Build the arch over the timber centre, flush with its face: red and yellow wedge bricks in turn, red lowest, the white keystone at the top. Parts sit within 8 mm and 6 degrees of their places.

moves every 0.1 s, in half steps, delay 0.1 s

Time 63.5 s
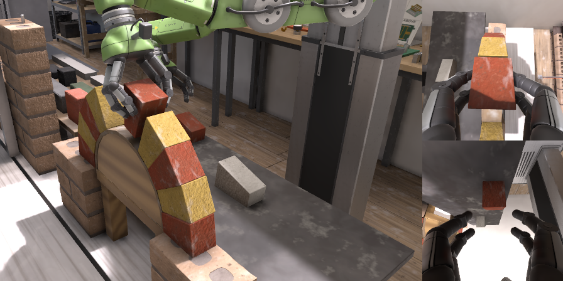C527 R479611546546564439579502561070t518457647i518543647m482543647r482457647e517542558 L470570425527590467422501438049t518532646i518467646m482467646r482532646e528528459

hold
hold
R503498500
hold
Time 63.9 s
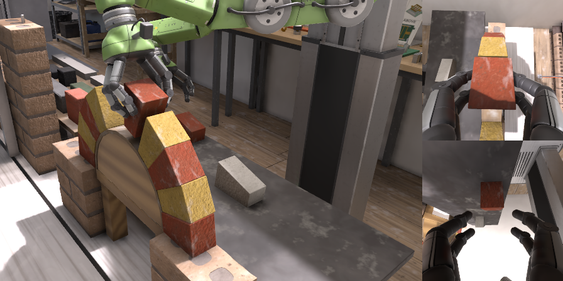C527 R479611546547564440579501562070t518457647i518543647m482543647r482457647e517542558 L470570424527590467422500438049t518532646i518467646m482467646r482532646e528528459

L507494500
hold
hold
hold
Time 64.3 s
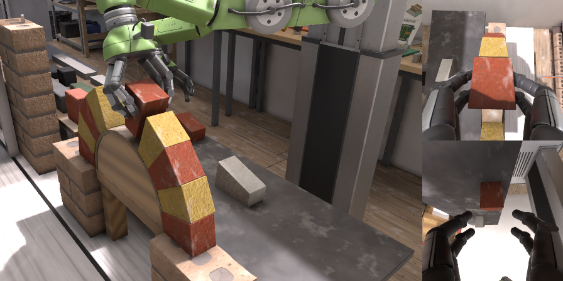C527 R479611546547564440579501562070t518457647i518543647m482543647r482457647e517542558 L471570424527591467422500438049t518532646i518467646m482467646r482532646e529528459

R506510495 L505504496
R510522490501500498500 L506514495501500498500
R515534487 L506520495
R515540484 L504516495e504504498
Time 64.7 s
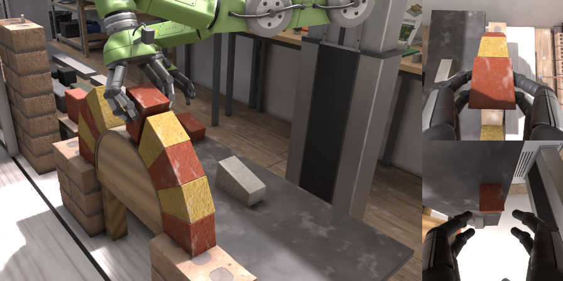C527 R480614545548564440578500562070t518457647i518543647m482543647r482457647e518544557 L471573424528590467422501438049t518532646i518467646m482467646r482532646e529530459

R516544482500500500500e508522496 L505510496e504502498
R518546483 L506506499e503500500
R518544483
R515538487
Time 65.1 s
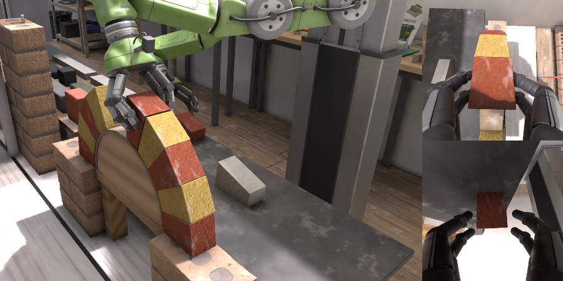C527 R483624541548564440578499562070t518457647i518543647m482543647r482457647e519550556 L471576423527590467422501438049t518532646i518467646m482467646r482532646e529531458

R511528488
R509520492
R505510496
hold
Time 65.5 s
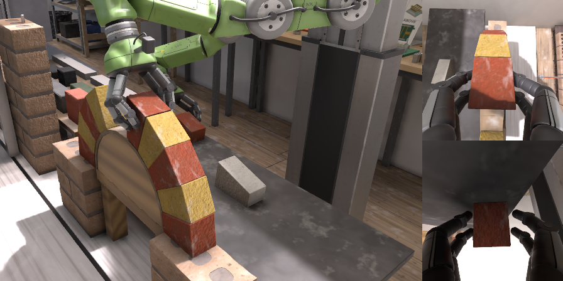C527 R485630539548564440578499562070t518457647i518543647m482543647r482457647e521555555 L471576423527590467422501438049t518532646i518467646m482467646r482532646e529531458

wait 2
Rt500505500i500494500m500494500r500506500 L504498501t500483495i500526493m500526492r500475493
Rt500511500i500489500m500489500r500511500 Lt500499500i500501500m500501500r500499500
Rt500512500i500488500m500488500r500512500 Lt500501500i500499500m500499500r500501500
Rt500504499i500495499m500495499r500505499 L503498500t500501500i500499500m500499500r500501500
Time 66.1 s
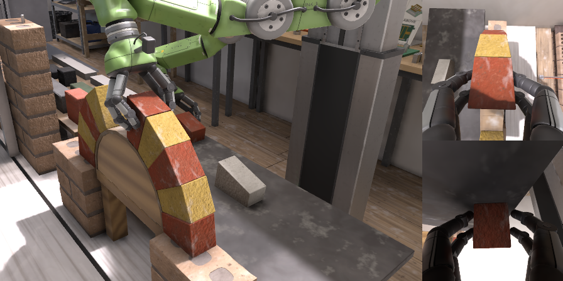C527 R485630539548564440578500562061t518462647i518538647m482538647r482462647e521555555 L471576423527590467422501438051t518533646i518466646m482466646r482533646e530531458

Rt500513496i500480495m500480495r500520495 Lt500502500i500499500m500499500r500501500
Rt500527491i500463486m500462486r500538486 Lt500503500i500499500m500499500r500502500
Rt500535487i500453479m500453478r500548478 Lt500508500i500493500m500493500r500509500
Li500492500m500492500
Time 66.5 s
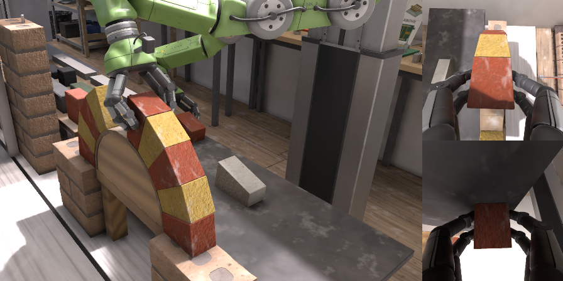C527 R485630538548564440578500562050t518466646i518532646m482532646r482467646e521555555 L471576423527590467422501438057t518536646i518463646m482463646r482535646e529531458

Ri500455479 Li500494500m500494500
Lt500502501i500498500m500498500
hold
hold
R504494501497500498500 L508488496500500503500
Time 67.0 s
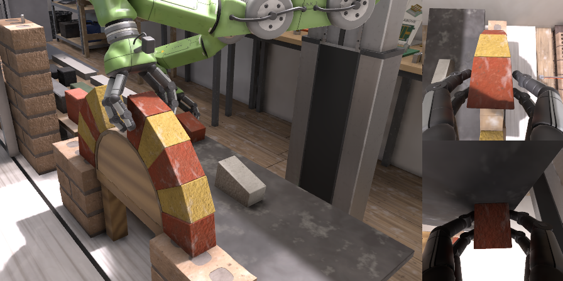C527 R485631538548564440578500562049t518467646i518532646m482532646r482467646e521555555 L471576423527590467422501438070t518543647i518457646m482456646r482543646e529531458

R509488504491500496500e495510504 L511472488502502504500e508482493
R506474495490498493500e498512503 L519450482505500506500e517466488
R502458474496498492500 L529428475506496512500
R489448449506498492500 L539430469503490520500
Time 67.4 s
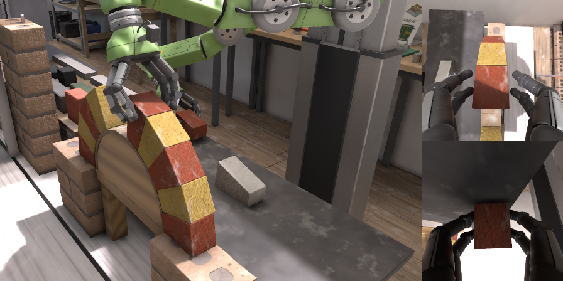C527 R486627538551559438578499563049t518467646i518532646m482532646r482467646e521556556 L473569420524592469422499438070t518543647i518457646m482456646r482543646e532527457

R476448426517500491500 L546450470500482530500
R466448413524504491500e490496477 L554482476496472538500
R465448408528508493500 L559520485494464541500
R470446407527512498500 L568546489492462540500
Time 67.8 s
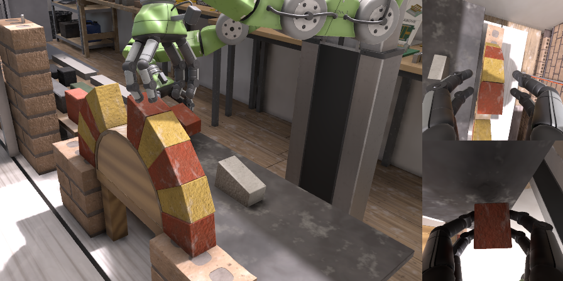C527 R480617522554565446578485561049t518467646i518532646m482532646r482467646e521555551 L483561415505595470435481427070t518543647i518457646m482456646r482543646e545530455

R477444405527516501500 L583556490493464535500
R487442405528518503500 L595558494496474525500
R496438406527518508500 L600558494
R500434407524520511500 L595562497502502497500
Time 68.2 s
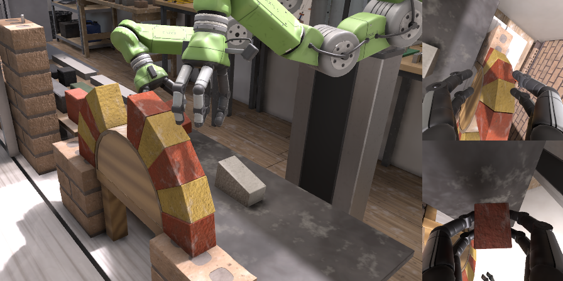C527 R476606502548576456584474547049t518467646i518532646m482532646r482467646e521558546 L500573413490593466459465416070t518543647i518457646m482456646r482543646e566550459

R505434408523520513500 L585572504507512485500
R508432410522518514500 L573582510508522476500
R507430412521516516500 L566588515510530467500
R507428415519514517500 L561584516511534466500
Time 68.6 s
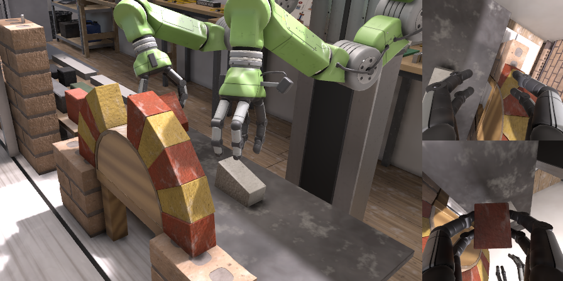C527 R476594483534588467592476531049t518467646i518532646m482532646r482467646e521559541 L517589414497596471445474420070t518543647i518457646m482456646r482543646e581559463

R504426415520510520500 L556580515514534468500
R499426419520502520500 L547566514512530474500
R491424423521496521500 L536550512510522480500
R482426428523488523500 L521532509507514488500
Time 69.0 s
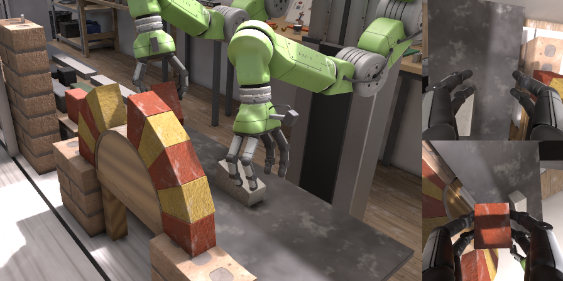C527 R476579465520596481596485523049t518467646i518532646m482532646r482467646e516550529 L528605417513597478425495434070t518543647i518457646m482456646r482543646e587563465

R471430435525480524500 L509512504
R461440440526474522500 L503500502501502498500
R451452445526468522500 L502498501
R446468456525464524500
